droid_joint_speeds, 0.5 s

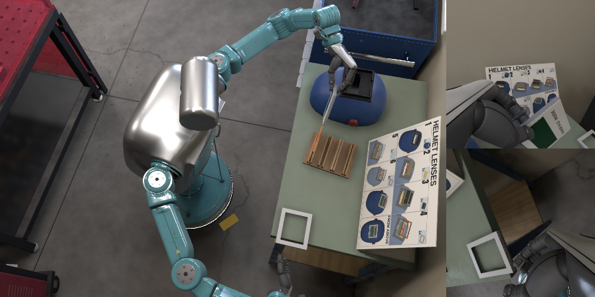R joints 102 51 -78 53 -50 101 -116, 575 -298 927, -42 90 -12, 31 1 -95, 30, tips 15 24 124, 21 69 125, 4 69 125. L joints 110 62 -46 98 104 -78 59, 547 239 1152, -1 -74 -67, -100 1 0, 2, tips 16 -37 124, 21 -55 125, 5 -54 124. Torso joints 145. Base. Camera 540 -511 2244, -21 35 -91, 92 39 -6

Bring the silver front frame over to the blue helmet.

[-0.33, 0.09, -0.07, 0.09, 0.42, -0.22, 0.32, 0.69, 0.000, 0.000, 0.000, 0.000, 0.000, 0.000, 0.000, 0.000, 0.000, 0.00, 0.00, 0.00, 0.00, 0.00, 0.00, 0.00, 1.00, 0.000, 0.000, 0.000, 0.000, 0.000, 0.000, 0.000, 0.000, 0.000, 0.000, 0.000, 0.000, 0.000]
